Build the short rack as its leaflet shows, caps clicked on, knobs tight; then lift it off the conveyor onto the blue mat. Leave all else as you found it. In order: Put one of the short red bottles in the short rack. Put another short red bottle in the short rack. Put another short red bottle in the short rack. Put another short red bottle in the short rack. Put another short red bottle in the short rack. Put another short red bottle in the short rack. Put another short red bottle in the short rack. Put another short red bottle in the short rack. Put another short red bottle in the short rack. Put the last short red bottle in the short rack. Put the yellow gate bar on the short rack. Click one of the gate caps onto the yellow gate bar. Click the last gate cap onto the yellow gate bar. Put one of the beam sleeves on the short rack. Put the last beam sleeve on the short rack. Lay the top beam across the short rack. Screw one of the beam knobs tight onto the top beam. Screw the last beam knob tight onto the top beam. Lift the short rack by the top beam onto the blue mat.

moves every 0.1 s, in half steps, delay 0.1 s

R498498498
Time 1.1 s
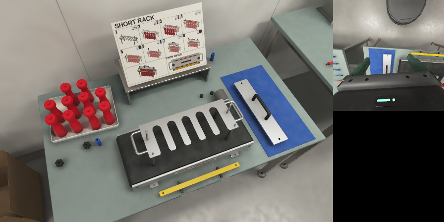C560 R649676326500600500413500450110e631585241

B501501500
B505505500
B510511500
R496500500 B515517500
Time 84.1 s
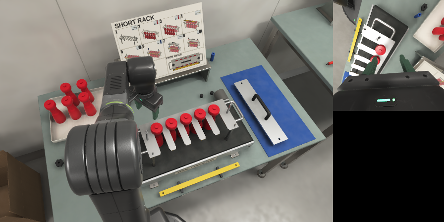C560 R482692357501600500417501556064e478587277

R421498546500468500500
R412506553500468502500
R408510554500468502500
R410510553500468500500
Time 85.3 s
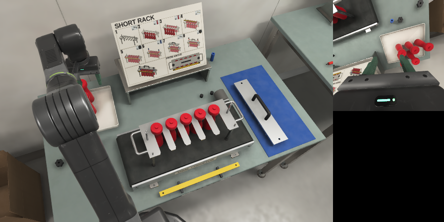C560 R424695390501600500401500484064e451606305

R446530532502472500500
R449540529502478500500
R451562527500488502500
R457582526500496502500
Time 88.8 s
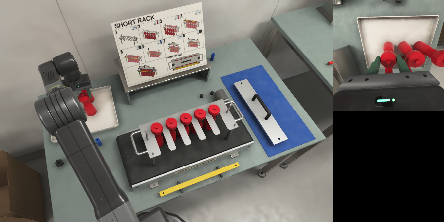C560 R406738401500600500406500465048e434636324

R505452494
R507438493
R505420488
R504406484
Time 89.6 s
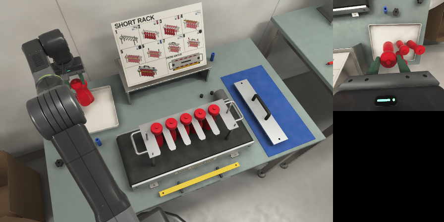C560 R408705397500600500406500465048e439621314

R532404481
R543410472
R556420468
R568430467500502500500
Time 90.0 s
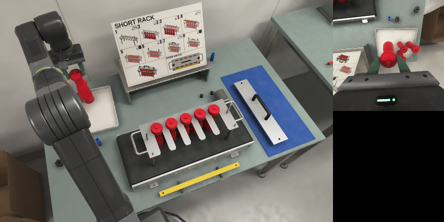C560 R415685392500600500406500465048e445611307

R576444466500510500500
R582456463500520500500
R587468461500520500500
R591478461498518498500
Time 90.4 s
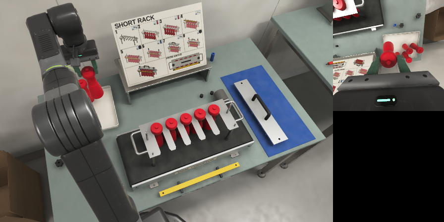C560 R433674385500600500403500474048e456600298

R595490462498516498500
R597498462500514500500
R597500462500512500500
R596498464500512498500
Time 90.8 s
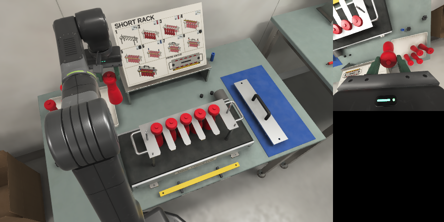C560 R454672377500600500401500485048e466593289

R599500462500514498500
R601504459500514500500
R597502458500514500500
R593498460500514498500
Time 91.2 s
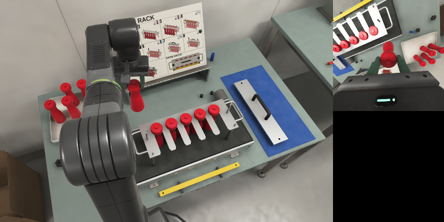C560 R475673369499600500400499495048e475589281

R593496462500512498500
R593496460500512500500
R595496462500514500500
R596496464500514498500
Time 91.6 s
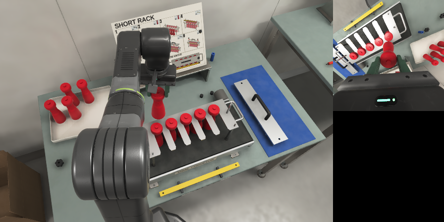C560 R496672361499600500400499505048e481586275

R596496464498512498500
R592496464498512498500
R592494464500514498500
R592494464500514498500
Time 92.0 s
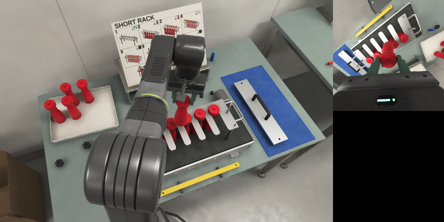C560 R517672354500600500401500515048e486586271

R595492462500514500500
R597492462500512500500
R596494464500512498500
R594500466500514498500
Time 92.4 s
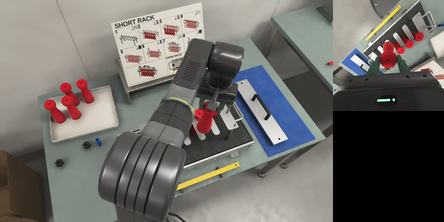C560 R539671346499600500403499525048e492586270

R592514464498516498500
R586532463498518498500
R569558473
R548580483500504500500
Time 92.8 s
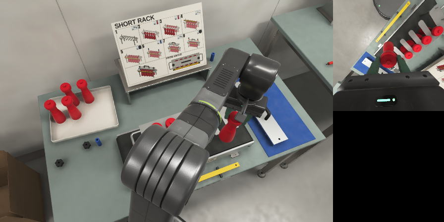C560 R559676339500600500407500537048e499587273

R523594494
R506598505
R497590506
R497578506
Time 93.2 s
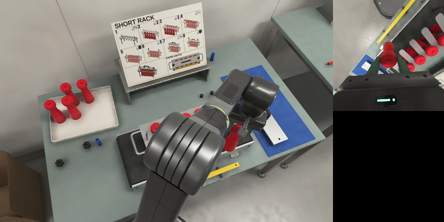C560 R564696339500600499407500537048e506591281

R496564504
R494554501
R494542499
R498534500
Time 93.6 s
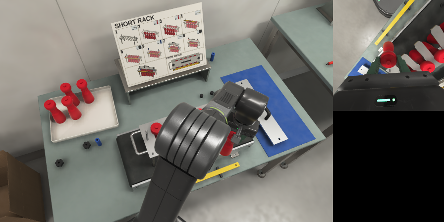C560 R563710339500600500407500537048e510595287

R500526500
R498518498
R498508496
hold
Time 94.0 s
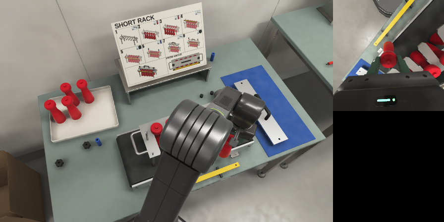C560 R563716339500600500407500537048e512597290

hold
R498498500
hold
hold
R498498500
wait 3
R497502510
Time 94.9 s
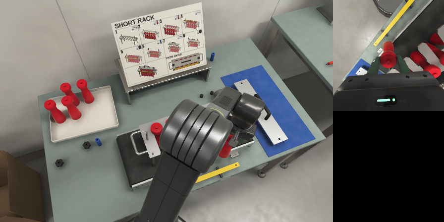C560 R563716340500600500407500537048e512597290

R494506519
R491506529
R490504533
R488502535
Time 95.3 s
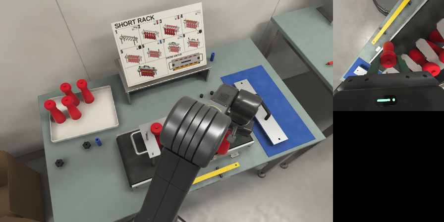C560 R562717345500600500407500537048e512599293

R484500537
R482498536
R482498536
R486498537
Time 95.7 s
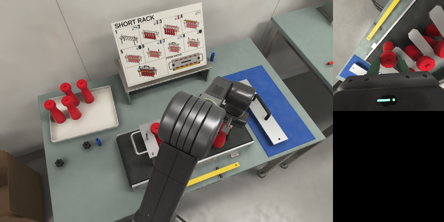C560 R559717353500600499407500537048e511601297

R486498537
R489498531
R490498521
R493500513
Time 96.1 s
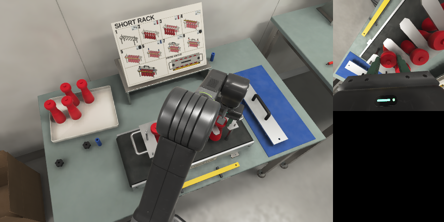C560 R556717360500600499407500537048e510603302

R495504506
hold
hold
hold
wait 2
